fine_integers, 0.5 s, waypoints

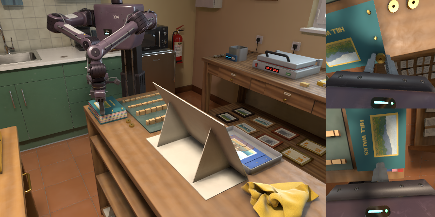R 468 82 77, 11 13 -99, 77 -63 0, 0. L 622 189 68, 0 0 -100, 85 53 0, 25. Base. Camera 1550 837 603, -85 -30 -43, -33 94 0
46820,8241,7651,-27648,-13091,-2360,0,62210,18942,6791,-15177,-27495,-62,2508,0,0,0

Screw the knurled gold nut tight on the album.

46847,8227,7677,-27649,-13089,-2366,5,62200,18907,6795,-24177,-20088,-22,4008,29,-17,0
